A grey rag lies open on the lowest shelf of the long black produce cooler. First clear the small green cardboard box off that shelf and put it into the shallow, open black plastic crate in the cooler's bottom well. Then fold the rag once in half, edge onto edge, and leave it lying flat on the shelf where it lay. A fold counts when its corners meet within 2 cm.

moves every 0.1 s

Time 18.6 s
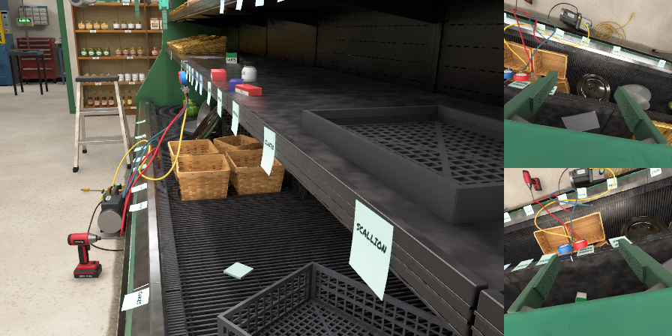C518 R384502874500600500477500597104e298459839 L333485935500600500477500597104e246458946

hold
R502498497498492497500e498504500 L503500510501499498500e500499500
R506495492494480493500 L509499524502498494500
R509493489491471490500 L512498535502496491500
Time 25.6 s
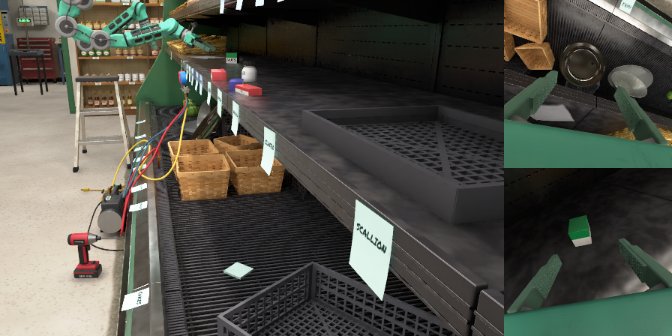C518 R451528863588545481479499402104e306515841 L347532975532594512464500593104e250522945

R543502514499506496500
R524500508
R507500503
L499501499500500500500
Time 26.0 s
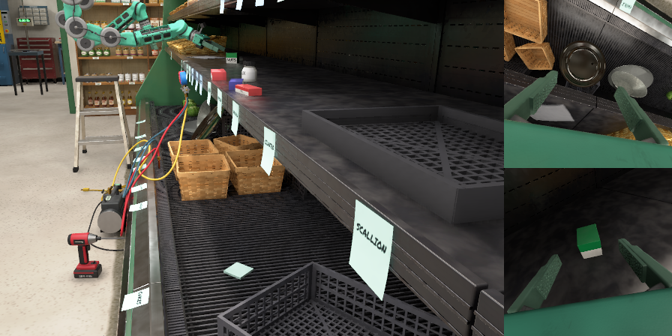C518 R460528866588542477475499403104e317512846 L347532974531594512464500593104e250522945

L499500500
hold
hold
hold
R500501499
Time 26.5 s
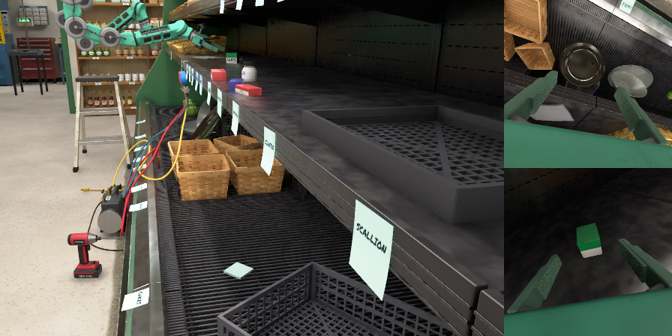C518 R460528866588542477475499403104e317512846 L347532975532594512464500593104e249522945

hold
R500501500
hold
hold
R512509496502500505490
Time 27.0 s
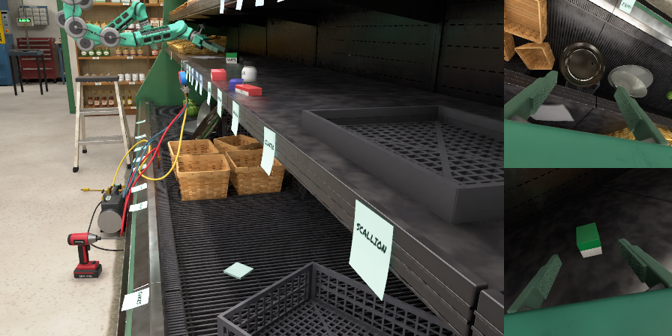C518 R460529866588542478475499403104e317512846 L347532975532594512464500593104e249522945

R524518493503500510480
R531520491503500511500
R528517493502500510477
R524516493502500509500
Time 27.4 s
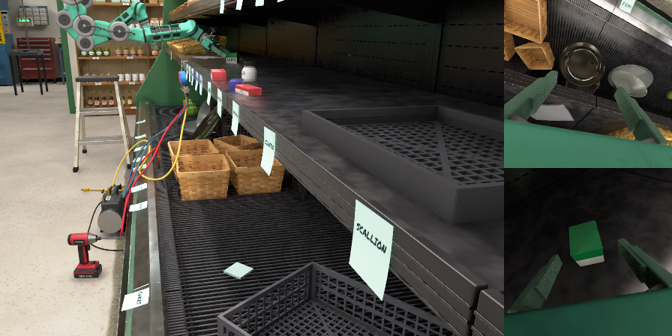C518 R472537862580556479475499403099e329505847 L347532975532594512464500593104e249522945

R523511494502500507475
R522507494502500505500
R519504495
R511502497
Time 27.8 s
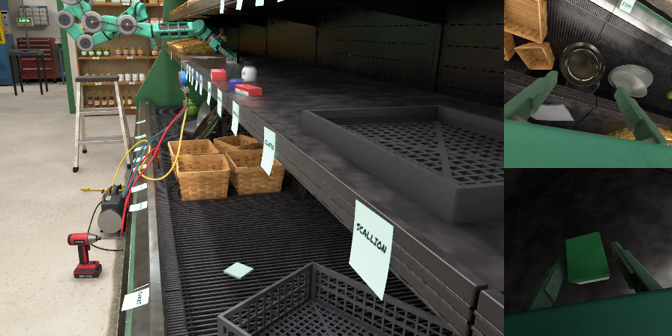C518 R480540860577561480475500403078e340496848 L347532975532594512464500593104e249522945

R504502499500500501500
hold
R500500500500500500461
hold
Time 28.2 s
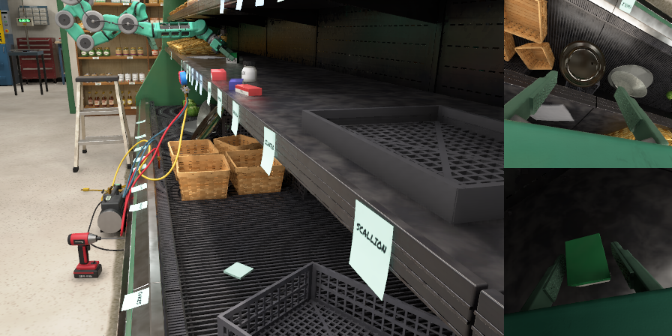C518 R481540860576561480475500403078e341495848 L347532975532594512464500593104e249522945

hold
hold
hold
hold
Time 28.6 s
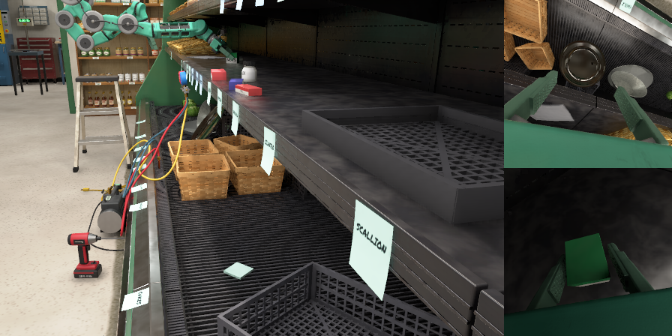C518 R481540860576561480475500403062e341495848 L347532975532594512464500593104e249522945

hold
hold
hold
hold
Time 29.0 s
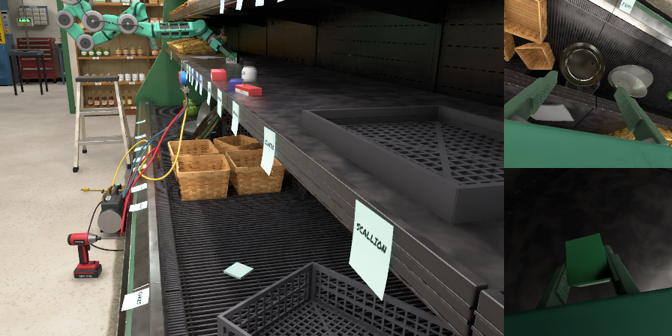C518 R481540860577561480475500403049e341495848 L347532975532594512464500593104e249522945

hold
hold
hold
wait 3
R500499501
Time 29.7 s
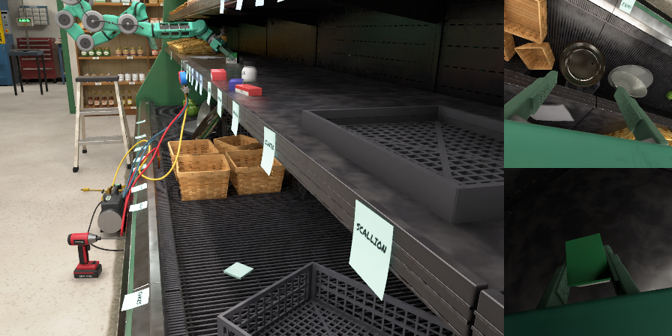C518 R481540860577561480475500403049e341495848 L347532975532594512464500593104e249522945

hold
hold
hold
R489493500499500497500
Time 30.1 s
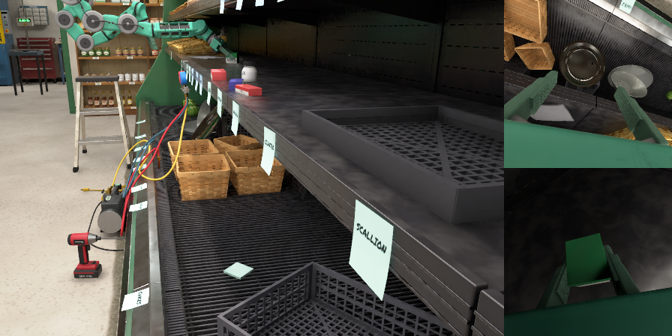C518 R481540860576561480475500403049e341495848 L347532975532594512464500593104e249522945

R477488501498500494500
R463488498498500493500
R457488495498500493500e453535490
R453487496498499494500e450533489
